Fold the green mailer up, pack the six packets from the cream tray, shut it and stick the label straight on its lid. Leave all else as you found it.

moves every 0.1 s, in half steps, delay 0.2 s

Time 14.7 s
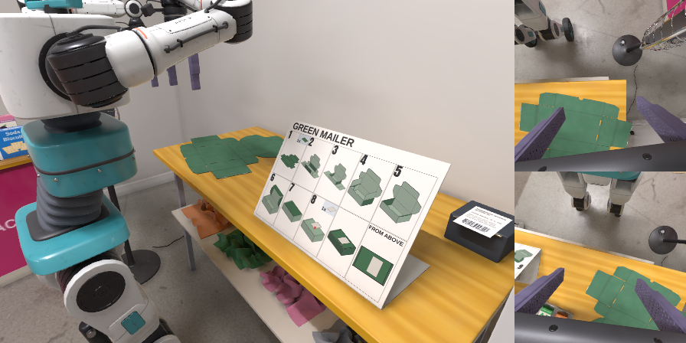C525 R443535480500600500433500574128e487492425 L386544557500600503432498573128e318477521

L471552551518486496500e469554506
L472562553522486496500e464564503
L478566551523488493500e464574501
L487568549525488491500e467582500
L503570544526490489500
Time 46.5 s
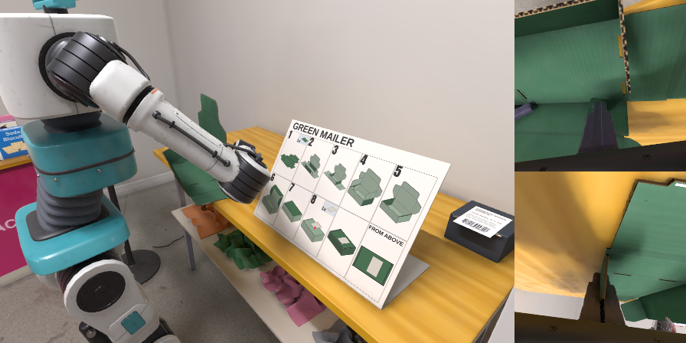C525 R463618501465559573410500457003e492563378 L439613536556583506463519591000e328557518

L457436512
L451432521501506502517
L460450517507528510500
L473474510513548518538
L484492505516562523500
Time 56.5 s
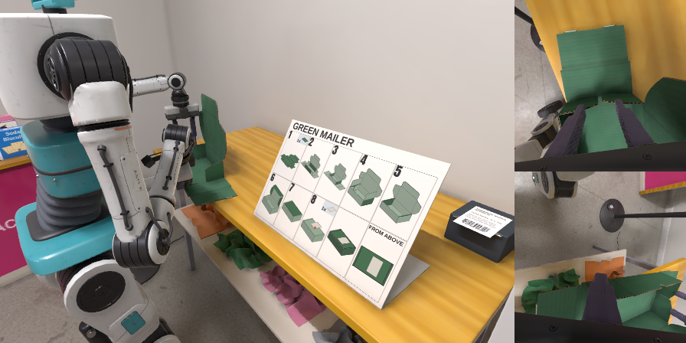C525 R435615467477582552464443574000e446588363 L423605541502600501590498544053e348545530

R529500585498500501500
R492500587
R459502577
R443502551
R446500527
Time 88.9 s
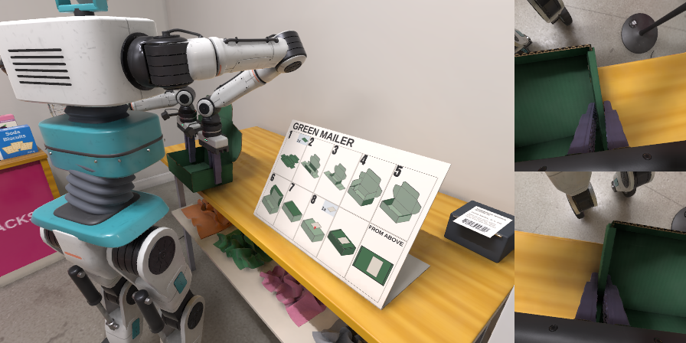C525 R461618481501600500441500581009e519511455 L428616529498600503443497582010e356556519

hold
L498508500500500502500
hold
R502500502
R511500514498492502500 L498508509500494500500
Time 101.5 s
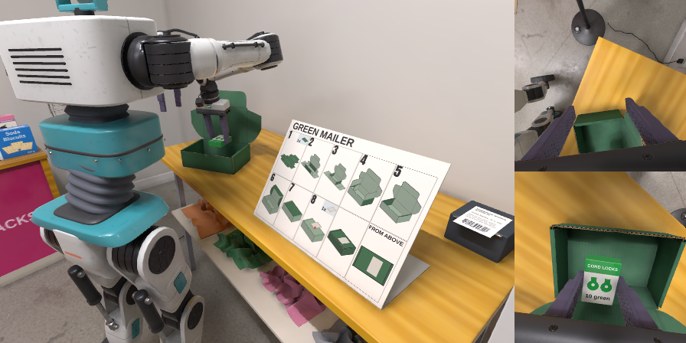C525 R454598534509598518410501543056e501511473 L406569559500600500539500592090e337517534

R447500522502494502500
R474502511
hold
R500500500
hold
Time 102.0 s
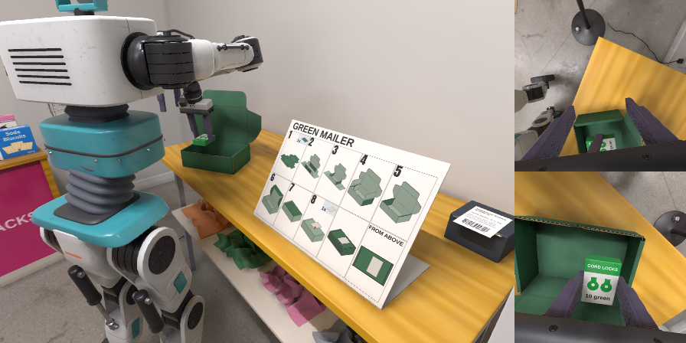C525 R442598539508598520408500539056e492513479 L406569559500600500539500592090e337517534

hold
hold
R500534502
R501570504
R500588502
R500584500e484542503
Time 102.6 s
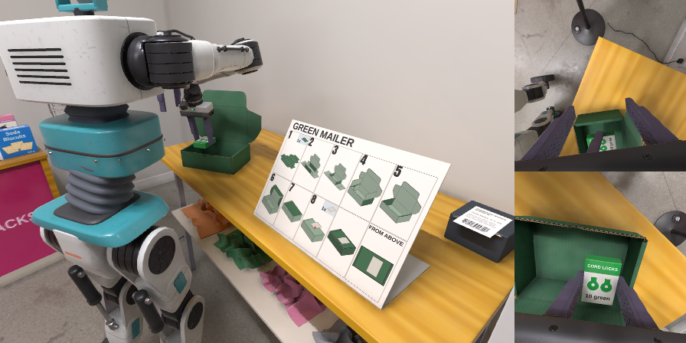C525 R442606539508598519408500539056e491518479 L406569559500600500539500592090e337517534

R500562498
R500532500500500500515
R500514500500500500514
hold
hold
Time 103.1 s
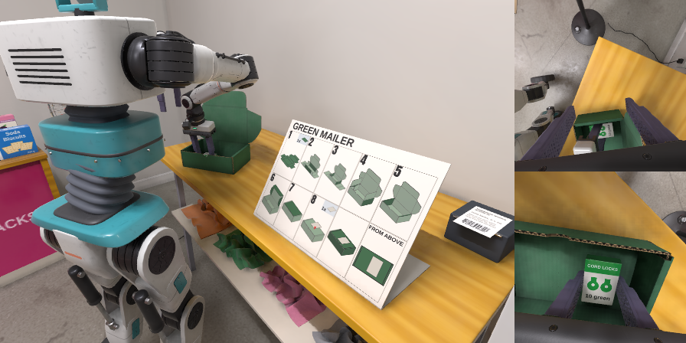C525 R442619539508598519408500539056e488525479 L406568559500600500539500592090e337517534

R500502500
hold
R500496500
R500482500
R500462500
R506436499
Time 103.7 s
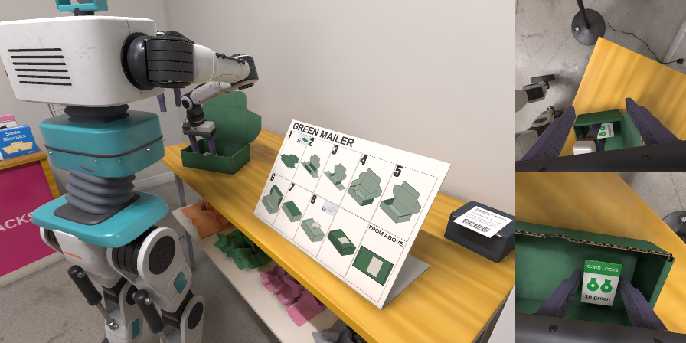C525 R442619539508598519408500539070e488524479 L406569559500600500539500592090e337517534

R515418495e525452493
R534422485500502500500e538448485
R552436476498506500500
R573460468498510500500
R587480463500512500500
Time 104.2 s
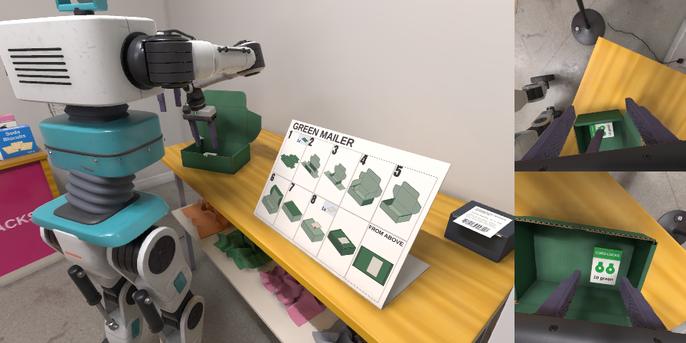C525 R447601537508598520408500540070e498513475 L406569559500600500539500592090e337518534

R592494460500512500500e565484445
R594500459498514498500
R594500459498514498500
R594498461498514500500
R594496461498516500500
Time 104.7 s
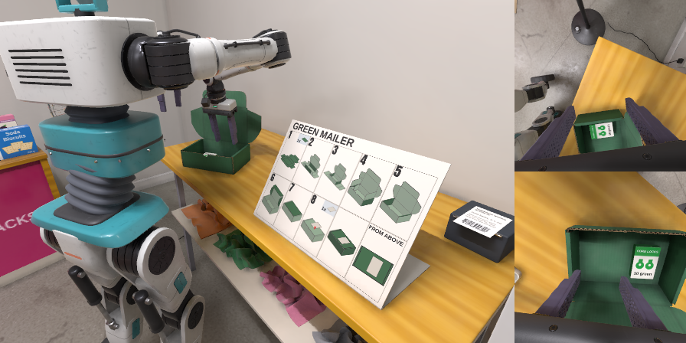C525 R471597526511598519414500550070e515509459 L406569559500600500539500592090e337517534

R594496459500516500500e540492435
R595500463500518498500e535494438
R596502467500520498500e528500444
R598504469498522500500e524500444
R598506469498522500500e520504447
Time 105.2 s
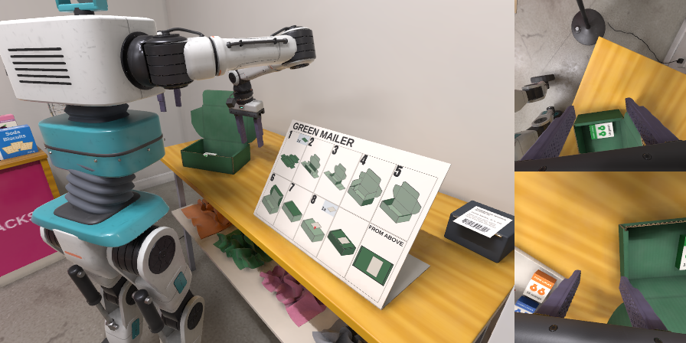C525 R500596515514598516424500565070e527509441 L406568559500600500539500592090e337517534

R598504469500522500500e517506450
R598504469500524498500e514504455
R598506469500524498500e510502459
R598506467500522500500e509504462
R598504467500522500500e507504464
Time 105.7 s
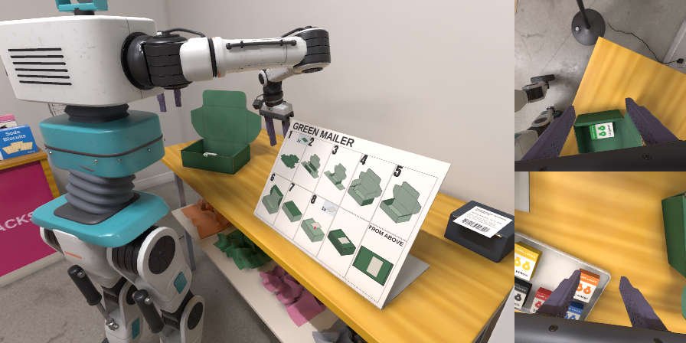C525 R525597507516598513438500579070e531510427 L406569559500600500539500592090e337517534

R598504467500524498500e505504473
R598506467500524498500e502502481
R596508469500522500500
R596510471500518498500
R594516470500514498500
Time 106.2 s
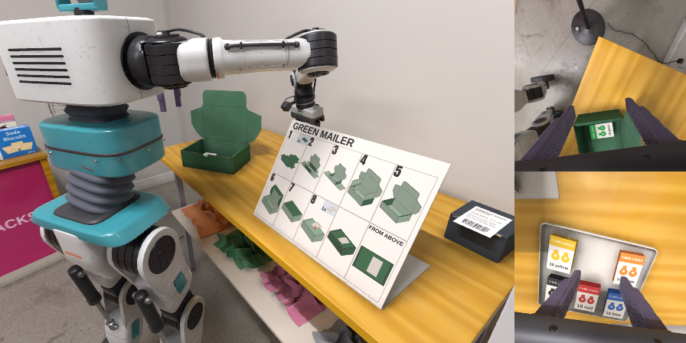C525 R552599498518598509457500590070e532511420 L406569559500600500539500592090e337517534

R588522471
R581528474500504500500
R562524482
R540516488
R521508494
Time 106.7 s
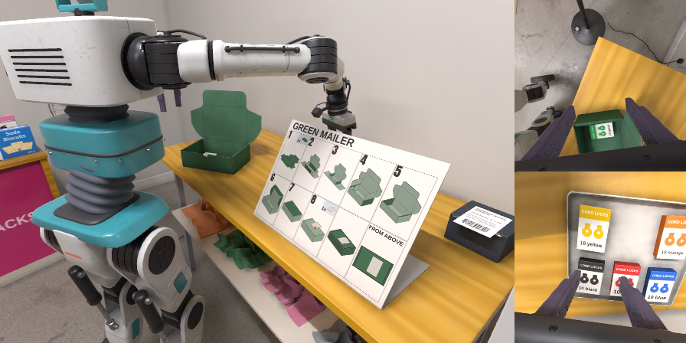C525 R576605490518598507466500594070e532515422 L406568559500600500539500592090e337517534

hold
hold
hold
R507520503
R511540504e495514525
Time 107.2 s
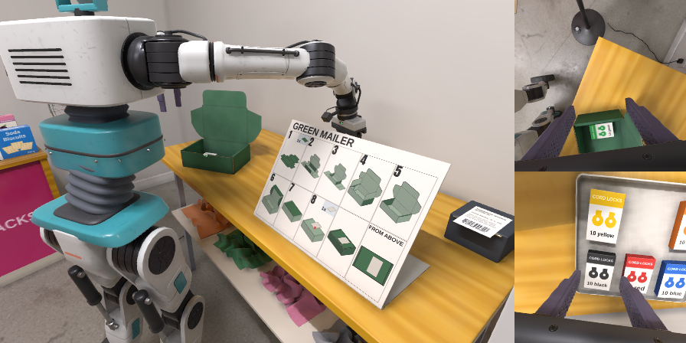C525 R580606489519598507466500594070e532516423 L406569559500600500539500592090e337517534

R509548504
R504544501
R500536498
R500528500
R500516500
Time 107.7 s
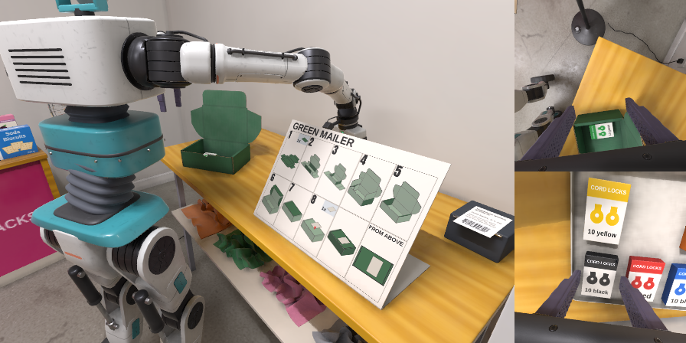C525 R582617490519598507466500594070e530521428 L406569559500600500539500592090e337517534

hold
hold
R500500500500500498475
R500500500
hold
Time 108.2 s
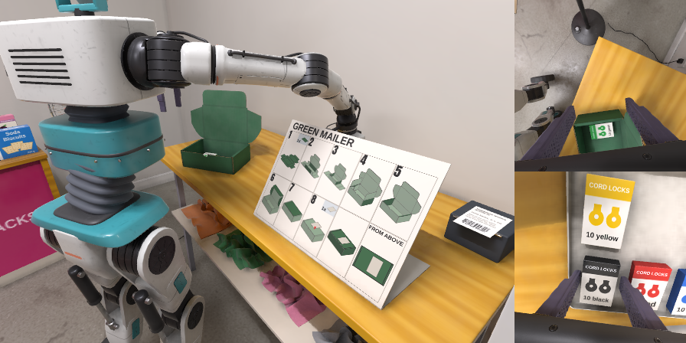C525 R582620490519598507466500594070e530522429 L406569559500600500539500592090e337517534

hold
hold
hold
R500498500
R500486500
R494474503
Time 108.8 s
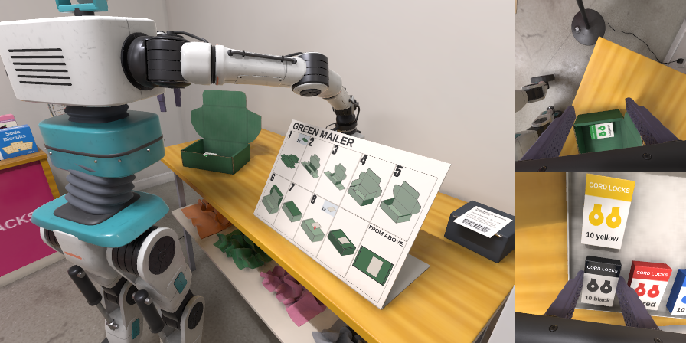C525 R582620490520598507466501594056e530522428 L406569559500600500539500592090e337517534

R475462509
R454454515
R433452521
R419458526500500502500e504468487
R412466527500496502500
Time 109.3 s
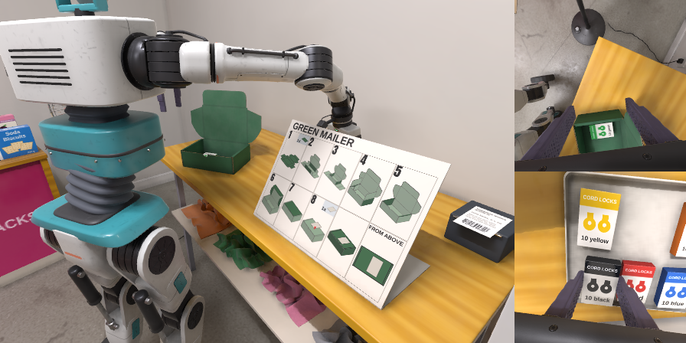C525 R572609493520598507466500594056e532516423 L406569559500600500539500592090e337517534

R407474526500488502500
R404482529500480502500
R402486529498476500500
R402490531498474500500e498492521
R402492533500472502500e495490525 Le500502500
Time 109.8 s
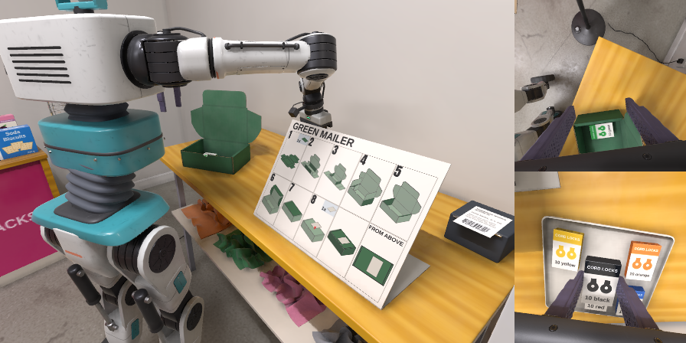C525 R549602500519598509456500590056e532512423 L406569559500600500539500592090e337517534

R402490533500472502500e494494530
R404488531500472500500e492492532
R404490529500472500500e491494536
R404492529500472502500e488496541
R402494529500472502500e486496543
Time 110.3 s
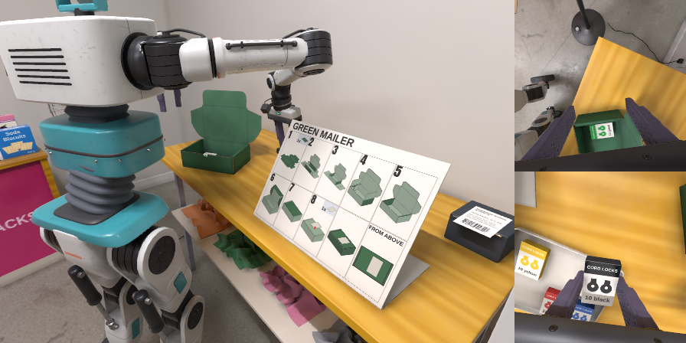C525 R522600509517598514434501575056e530510432 L406569559500600500539500592090e337517534

R402494531500472500500e481498550
R404492533500474500500e478496553
R404492533500476502500e471496561
R403494537500480502500
R404498543500484502500
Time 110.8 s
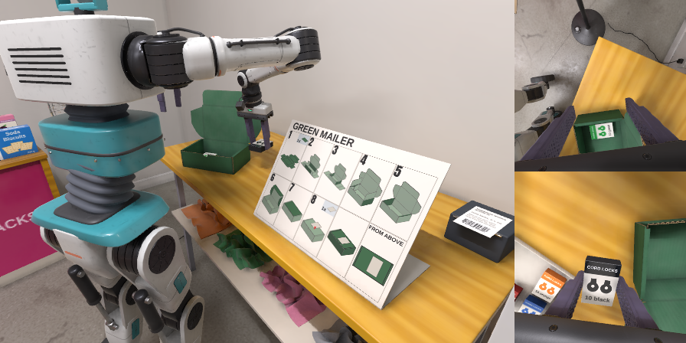C525 R495598517512598517417501555056e524509446 L406569559500600500539500592090e337517534

R406504542500484500500
R410502538500486500500e449502563
R428500528502488500500
R451500520500492502500
R476500511500496502500
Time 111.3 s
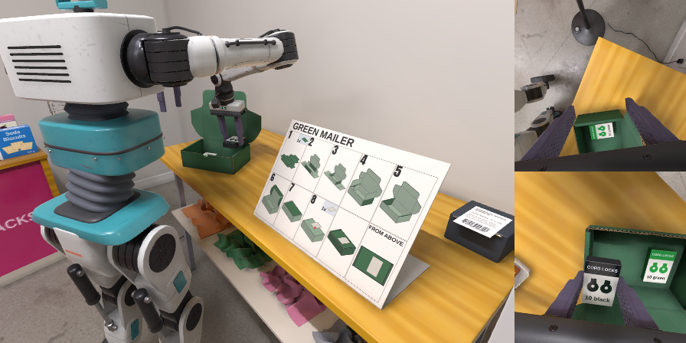C525 R468598528509598519409501541056e512510464 L406569559500600500539500592090e337518534

hold
hold
hold
R502534500
R502568498
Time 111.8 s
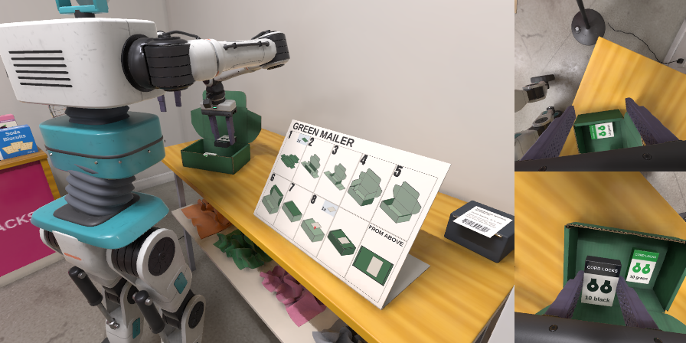C525 R465598530508598519408500539056e510510465 L406569559500600500539500592090e337518534

R500586500
R498584500e487542509
R498562498
R500534498502500500515
R500514500500500500514
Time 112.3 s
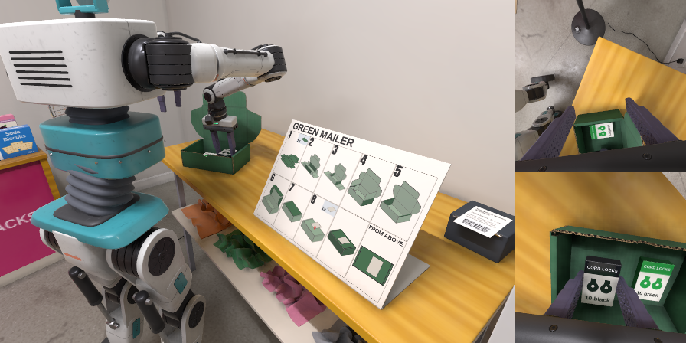C525 R465617529508598519408500539056e507521467 L406569559500600500539500592090e337518534

R500504500
hold
R500496500
R500482502
R500462502
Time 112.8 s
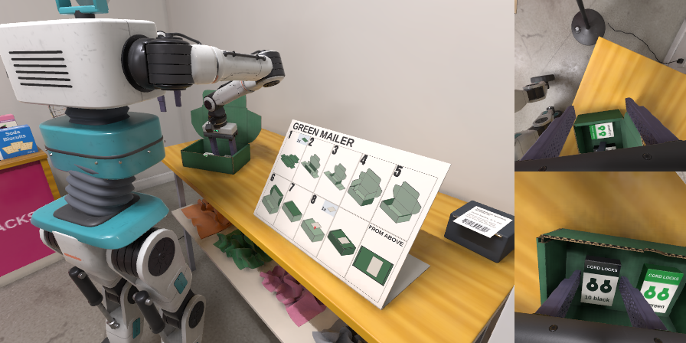C525 R464619529508598519408500539070e507522468 L406569559500600500539500592090e337518534

R506436499
R513420495e521450484
R532422486500504500500
R555436477500508500500
R572460472500512500500
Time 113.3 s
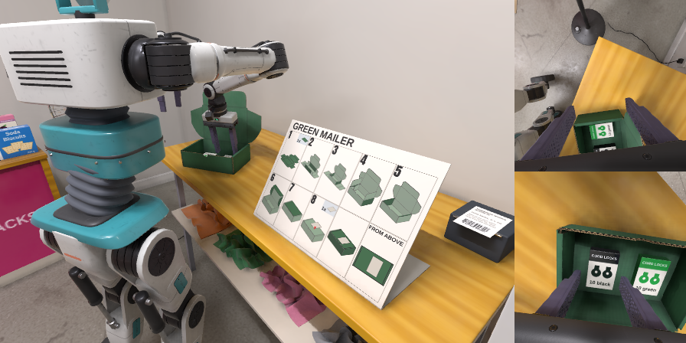C525 R467604529508598520408500539070e512512463 L406569559500600500539500592090e337518534

R583482468498518500500
R591494464498524500500e540492441
R595498465500528500500e535492440
R597500473500530498500e529498448
R598504481498534498500e521502459
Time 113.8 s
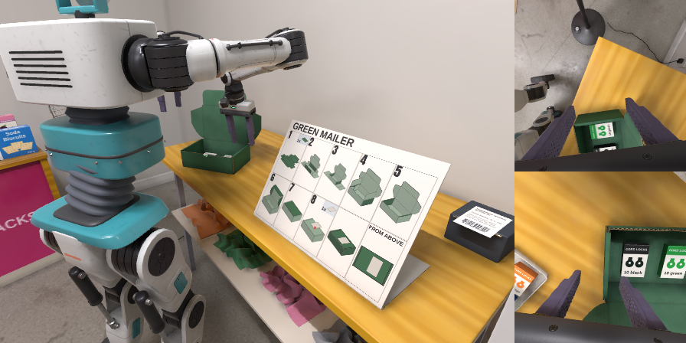C525 R489596520511598518416499554070e523509447 L406568559500600500539500592090e337518534

R598506491498538500500e513502473
R599510493500540500500e510504478
R601512495500540498500
R601516497500536498500
R593524496500528500500
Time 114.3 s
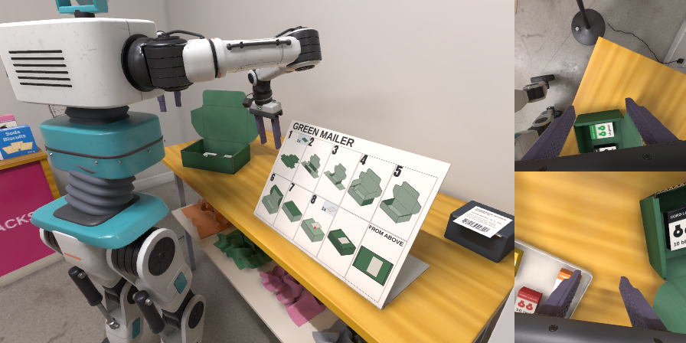C525 R516598516516598513440500580070e527510439 L406569559500600500539500592090e337518534

R581532497500518500500
R559530499502508498500
R536524499502502498500
R518514499
hold
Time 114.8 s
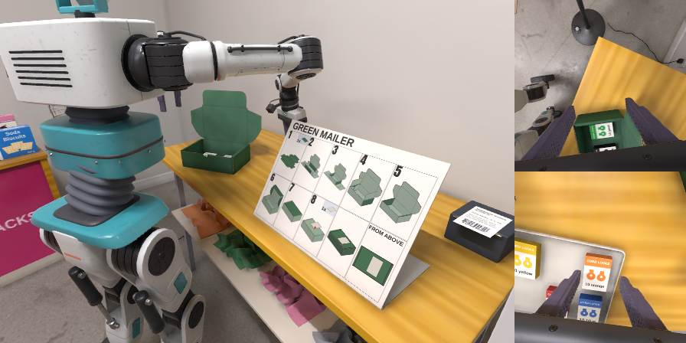C525 R538605516518598509456500590070e528515438 L406569559500600500539500592090e337518534

hold
hold
hold
hold
R505520503500500500495
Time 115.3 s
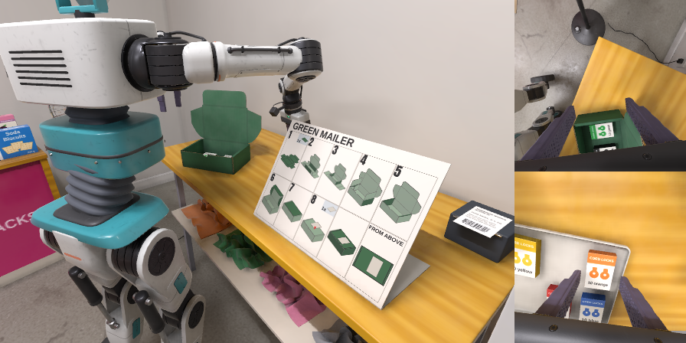C525 R539606515519598509456500590070e528515438 L406569559500600500539500592090e337518534

R509538504
R507546505e492514514
R505544505500500500505
R504538501
R502528500502500500480
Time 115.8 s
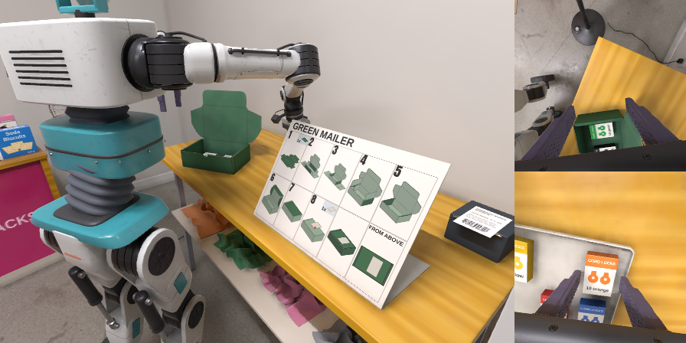C525 R541615516519598509456500590065e526519442 L406568559500600500539500592090e337518534

R502514498
R500504500500500500500
hold
hold
hold
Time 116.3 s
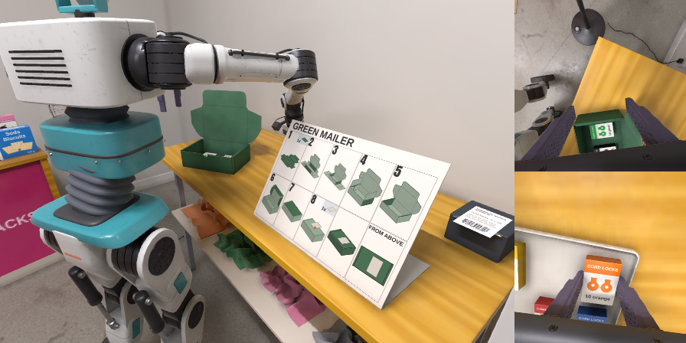C525 R541619516519598509456500590056e526521442 L406569559500600500539500592090e337518534

R500498500
R500486500
R496470501
R478450500
R455438499500498500500
R433438499500492500500e506464491
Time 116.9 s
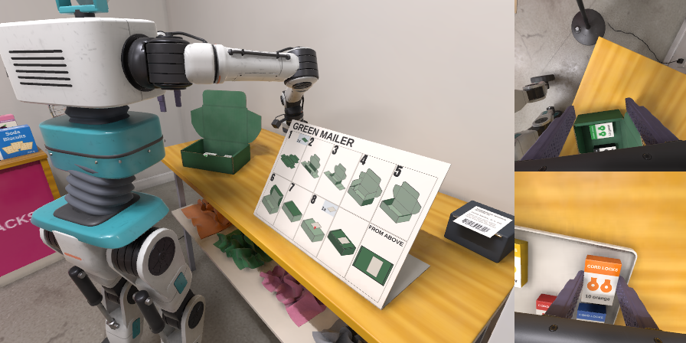C525 R540615516519598509456500590056e527518441 L406569559500600500539500592090e337518534

R416448500498482500500e500468500
R407462502498468500500e497478507
R399474505498458500500
R394480502498454500500
R394482502500452502500
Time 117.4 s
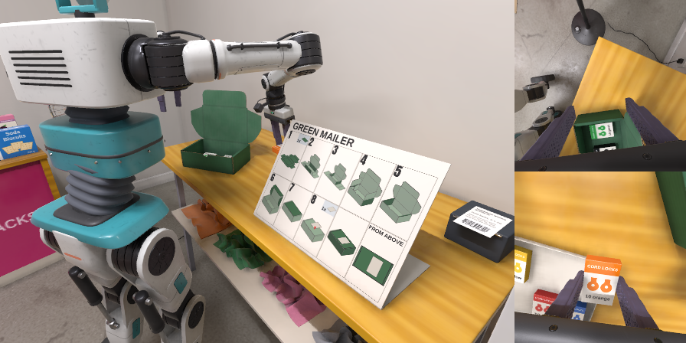C525 R518601517517598513440500580056e527511440 L406569559500600500539500592090e337518534

R398484508500458502500e487488527
R401490515498466502500
R403496525498476500500
R402502533500486500500
R404504539502492500500e454502568
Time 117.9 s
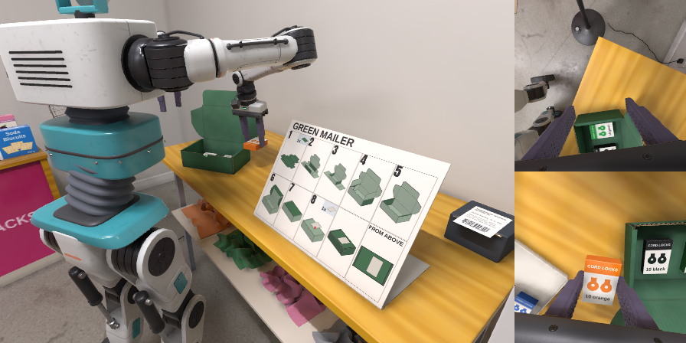C525 R490597519511598518414500552056e522509450 L406569559500600500539500592090e337518534

R402502543502494502500e443500572
R400502542500492502500
R402500539500492502500
R402496541500492502500
R406496541502492500500e427506555
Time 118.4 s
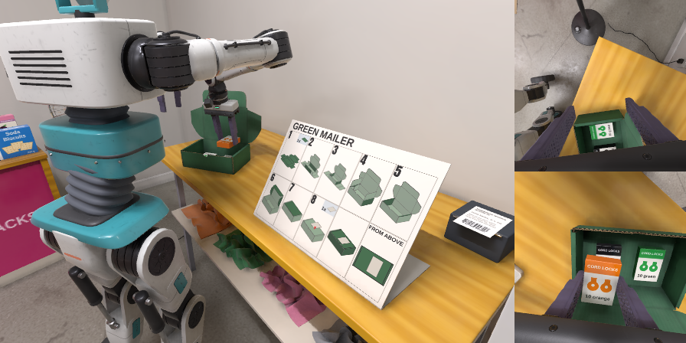C525 R462597530509598518410500544056e506510469 L406569559500600500539500592090e337518534

R423500535502494500500e435502543
R446502525
R474502513500498502500
hold
hold
